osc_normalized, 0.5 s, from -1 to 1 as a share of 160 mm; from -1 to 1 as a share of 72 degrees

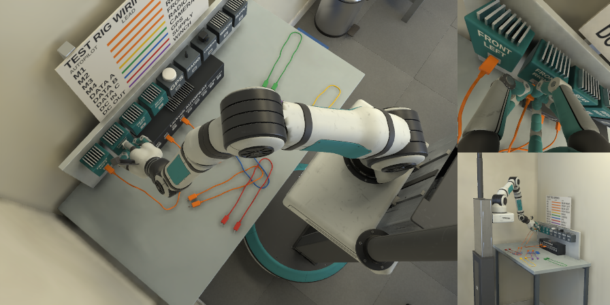R 617 329 1038, 79 -4 -61, -23 -94 -24, 8, tips 0 -12 140, 5 -2 136, 7 8 139, -3 14 141, -12 -11 141. Base. Camera 192 420 2126, 16 -24 -96, -79 -61 2

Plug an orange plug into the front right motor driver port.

[0.091, -0.004, 0.017, 0.003, 0.043, -0.004, 1.00, 0.000, 0.000, 0.000, 0.000, 0.000, 0.000, 0.000, 0.000, 0.000, 0.000, 0.000, 0.000, 0.000, 0.000, 0.000, -0.002, 0.000, 0.001]
